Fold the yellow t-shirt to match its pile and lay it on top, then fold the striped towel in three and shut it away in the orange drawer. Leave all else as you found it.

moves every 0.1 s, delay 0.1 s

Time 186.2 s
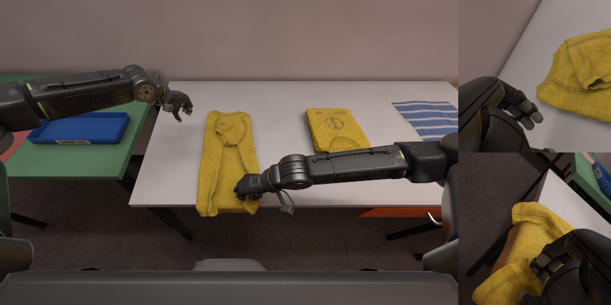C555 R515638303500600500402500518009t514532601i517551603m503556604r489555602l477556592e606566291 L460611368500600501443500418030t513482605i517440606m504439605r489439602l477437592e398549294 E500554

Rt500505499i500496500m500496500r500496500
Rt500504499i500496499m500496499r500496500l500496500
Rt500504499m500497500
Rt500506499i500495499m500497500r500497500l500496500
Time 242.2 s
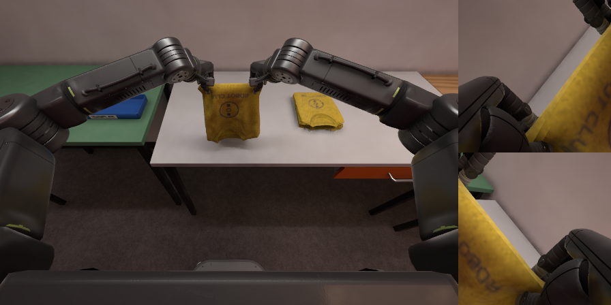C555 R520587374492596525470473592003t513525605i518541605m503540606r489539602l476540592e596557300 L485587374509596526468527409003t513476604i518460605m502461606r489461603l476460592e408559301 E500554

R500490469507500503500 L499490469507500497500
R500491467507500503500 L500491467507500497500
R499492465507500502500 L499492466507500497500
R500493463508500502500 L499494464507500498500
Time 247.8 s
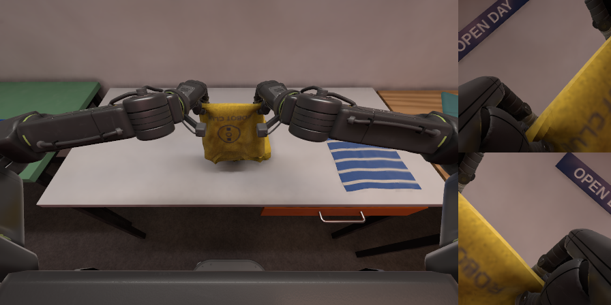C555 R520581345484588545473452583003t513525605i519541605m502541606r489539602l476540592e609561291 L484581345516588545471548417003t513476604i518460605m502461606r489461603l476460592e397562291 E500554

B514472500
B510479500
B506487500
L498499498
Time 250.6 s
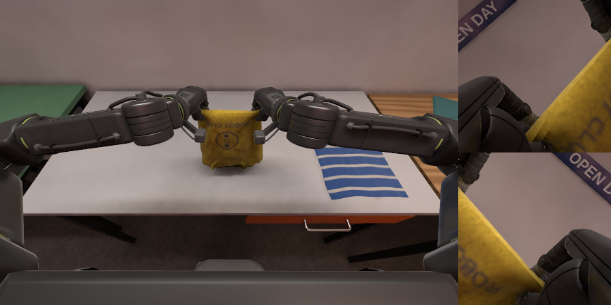C555 R519584341486590542472456585003t513525605i519541605m502541606r489539602l476540592e606562291 L484584341515590542471544415003t513476604i518460605m502461606r489461603l476460592e395563290 E500554

L500500498
hold
hold
hold
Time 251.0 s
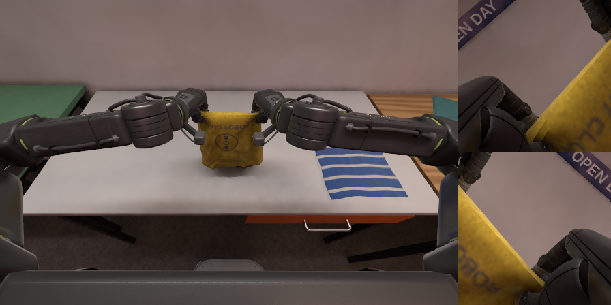C555 R518584340487590541472457586003t513525605i519541605m502541606r489539602l476540592e606561291 L484584341515590542471544415003t513476604i518460605m502461606r489461603l476460592e395563290 E500554

hold
hold
L500499498
hold
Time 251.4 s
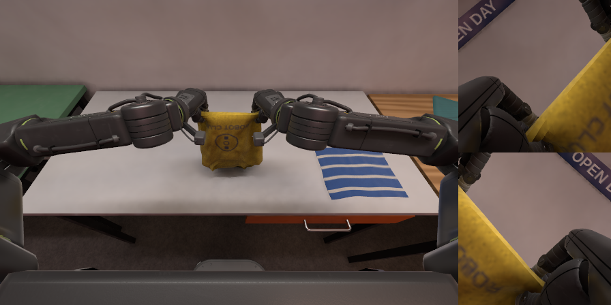C555 R518584340487590541472457586003t513525605i519541605m502541606r489539602l476540592e606561291 L484584341515590541470544415003t513476604i518460605m502461606r489461603l476460592e395563290 E500554

hold
hold
hold
R500503499e501503500 L500503499e501502501
R500510499e501510500 L500510499e501509501
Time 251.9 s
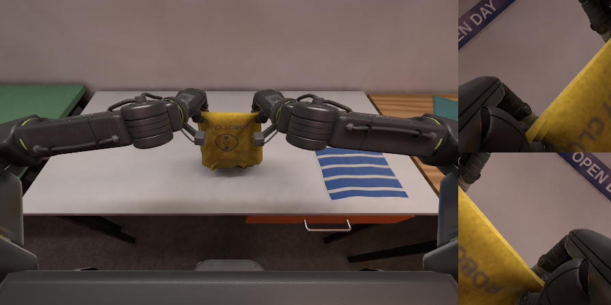C555 R518584340487590541472457586003t513525605i519541605m502541606r489539602l476540592e606562291 L484584341515590542471544415003t513476604i518460605m502461606r489461603l476460592e395563290 E500554

R500519499e501519500 L500519499e501519501
R500525499e500526500 L500525499e501526500
R500527499e500528499 L500527499e501528500
R500523499e500525499 L500523499e501524501
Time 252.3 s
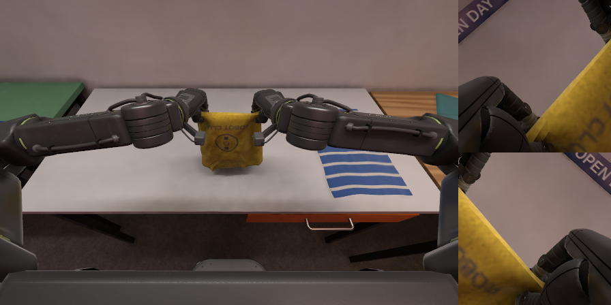C555 R518584340487590541472457586003t513525605i519541605m502541606r489539602l476540592e606563291 L484584341514590541471544415003t513476604i518460605m502461606r489461603l476460592e395564290 E500554

R500516498e500517500 L500516498e501517501
R500507498 L500507498e499509500
hold
hold
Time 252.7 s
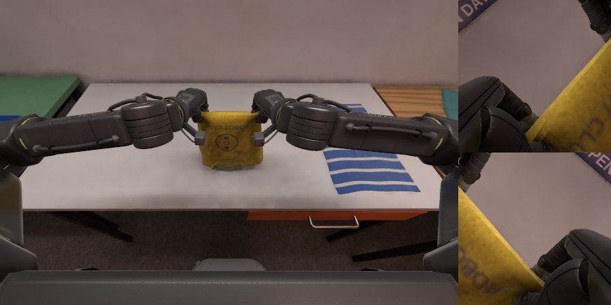C555 R518584340487590541472457586003t513525605i519541605m502541606r489539602l476540592e606561291 L484584341515590542471544415003t513476604i518460605m502461606r489461603l476460592e395562290 E500554

hold
hold
hold
hold
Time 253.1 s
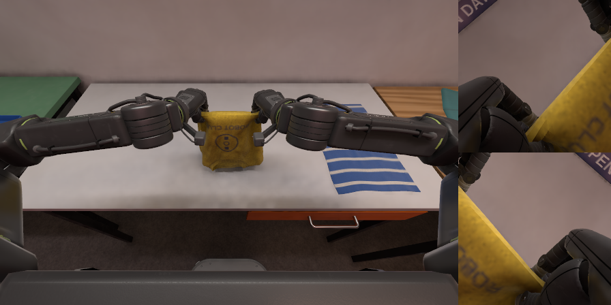C555 R518584340487590541472457586003t513525605i519541605m502541606r489539602l476540592e606561292 L484584341515590542470544415003t513476604i518460605m502461606r489461603l476460592e395563290 E500554

hold
R500502504499500500500 L500502504498500501500
R501504509497500499500 L500505509496500502500
R501506513495500499500 L500507513495500502500
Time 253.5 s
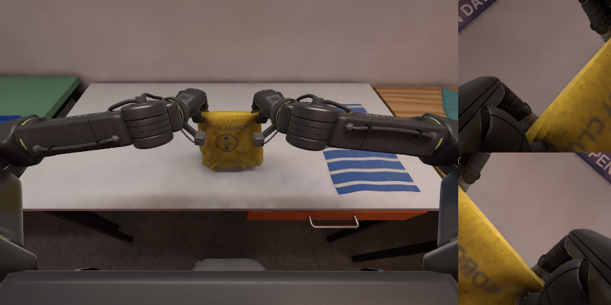C555 R518585341487590540471457586003t513525605i519541605m502541606r489539602l476540592e606561292 L484585342514590540470543415003t513476604i518460605m502461606r489461603l476460592e396563291 E500554

R502506514495500498500 L500507514495500502500
R501506514495500499500 L500507514495500502500
R501507514496500498500 L500507514495500502500
R501507514496500498500 L500508514495500502500
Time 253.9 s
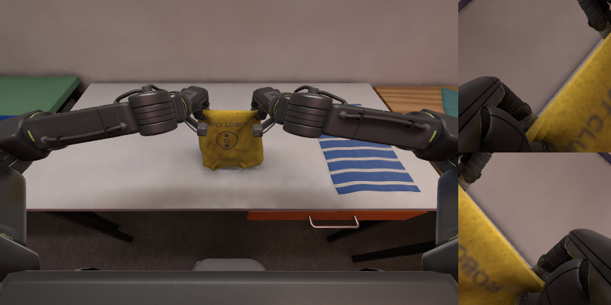C555 R519587346488593534471464588003t513525605i519541605m502540606r489539602l476540592e605561293 L484588347512593534469536412003t513476604i518460605m502461606r489461603l476460592e398562293 E500554

R500508515496500498500 L499508515495500502500
R500508515495500499500 L499509515496500502500
R500508515495500499500 L500509515496500501500
R500508514496500499500 L500509515496500501500
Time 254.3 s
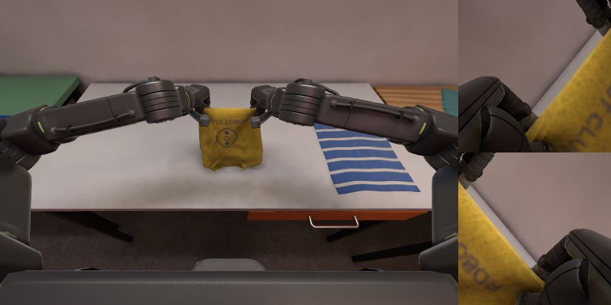C555 R519591352490595529470470590003t513525605i519541605m502540606r489539602l476540592e602561295 L483591352509595528468530410003t513476604i518460605m502461606r489461603l476460592e400563295 E500554

R500509514496500498500 L500509515496500501500
R500509515496500498500 L500509515496500502500
R500509515496500499500 L500509515496500502500
R500509515496500499500 L500508515496500502500
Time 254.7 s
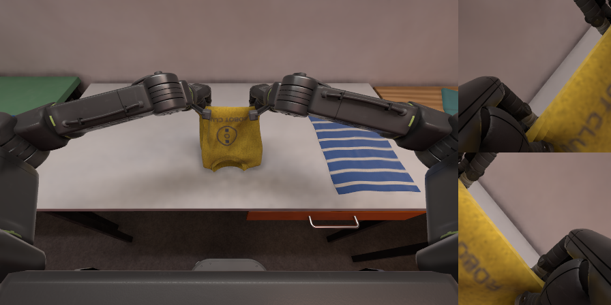C555 R519594357493597524469475592003t513525605i519541605m503540606r489539602l476540592e600562297 L484595358508597523468524409003t513476604i518460605m502461606r489461603l476460592e403563297 E500554

R500510515496500499500 L501509514496500501500e509497507
R501510515496500499500 L500509514496500501500e509497507
R500510514496500499500e491498507 L500509514496500501500
R500509514496500499500 L500509514496500501500
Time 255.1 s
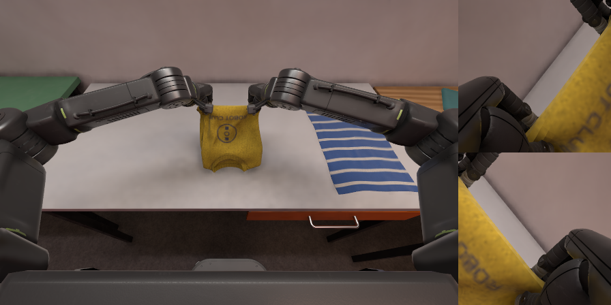C555 R519598363494598518469481593003t513525605i519541605m503540606r489539602l476540592e597562299 L484598363506598518467519407003t513476604i518460605m502461606r489461603l476460592e406562299 E500554

R500509514496500498500 L500510514496500502500
R500509513497500498500 L500511514497500502500
R500510513497500499500 L500511513497500501500
R500510513497500499500 L500510513497500501500
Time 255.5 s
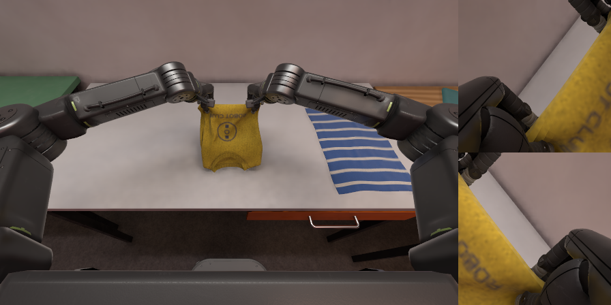C555 R519601368496599513468486594003t513525605i518541605m503540606r489539602l476540592e593561301 L484602368504599513467513407003t513476604i518460605m502461606r489461603l476460592e409563301 E500554

R501510513496500499500 L501510513496500501500
R500510513496500499500 L500510513496499502500
R500510513497500499500 L501511512497500502500
R500511513497500499500 L500511512497500501500
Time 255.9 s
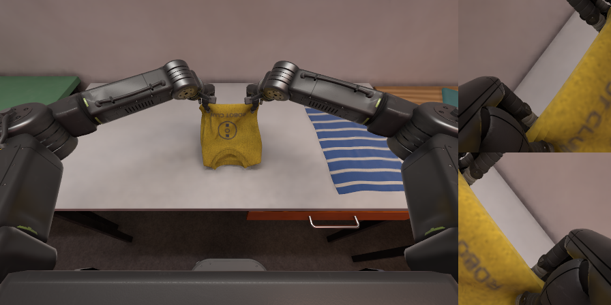C555 R519605373497600508468491594003t513525605i518541605m503540606r489539602l476540592e590562303 L484606373502600508467508406003t513476604i518460605m502461606r489461603l476460592e413563303 E500554

R501511512497500498500 L501511512497500501500
R500511511496500498500 L500510512497500501500
R500511511 L500511511497500502500
R500511511497500499500 L500511511496500501500
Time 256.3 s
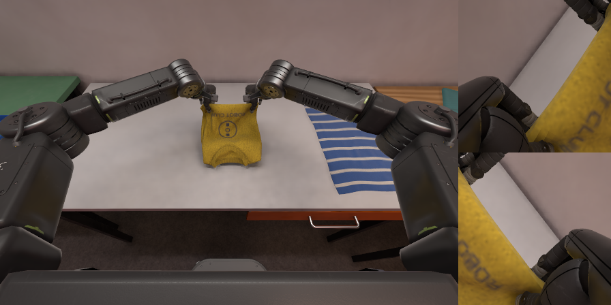C555 R519609377499600504468496595003t513525605i518541605m503540606r489539602l476540592e585563305 L484610378501600503467504406003t513476604i518460605m502461606r489461603l476460592e418565305 E500554

R500511511496500499500 L500511511496500501500
R500512511496501499500 L500511511496500501500
R500512511496501498500 L500511511497500502500t502471489
R500512510497500498500 L501512511497500502500
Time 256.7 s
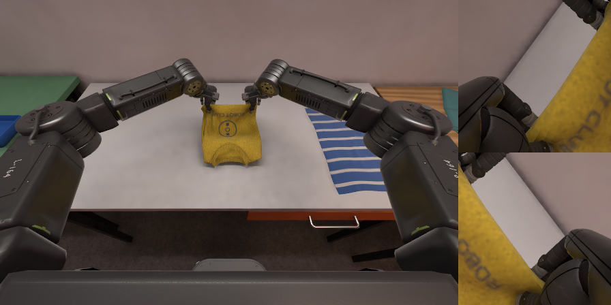C555 R519614382500600499468501595003t513525605i518541605m503540606r489539602l476540592e580565307 L484614382500600498466498406003t513476604i518460605m502461606r489461603l476460592e423566307 E500554

R500512510496500498500 L500512510497499502500
R500512510497500499500 L500512510497499502500
R500511509497500499500 L500511508497500501500
R500507506498500499500 L499507505498500501500
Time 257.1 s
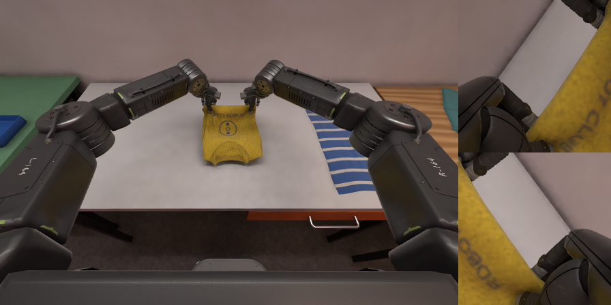C555 R519619386502600494468506595003t513525605i518541605m503540606r489539602l476540592e574566309 L484619386497600494467493406003t513476605i518460605m502461606r489461603l476460592e429567308 E500554

L500503502
hold
R500499498
hold
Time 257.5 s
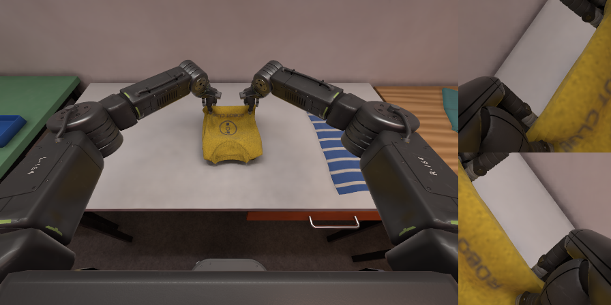C555 R519620387503600493468508595003t513525605i518541605m503540606r489539602l476540592e572566309 L484620387497600492467492406003t513476605i518460605m502461606r489461603l476460592e431567309 E500554

hold
hold
R500502502499500500500 L500502502499500500500
R500505506498500499500 L500505505497500501500
R500507508497500499500 L500507507496500501500
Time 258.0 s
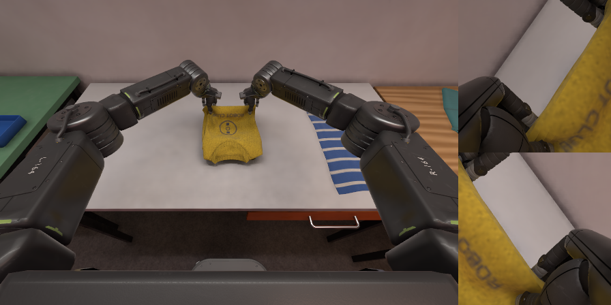C555 R519621387503600492468508594003t513525605i518541605m503540606r489539602l476540592e571567309 L484621388497600492467491406003t513476605i518460605m502461606r489461603l476460592e433568309 E500554

R500507508496500499500 L500507507496500501500
R500507507496500499500 L500507507497500502500
R500506505497500499500 L500507506497500502500
R500506504498500498500 L500506505
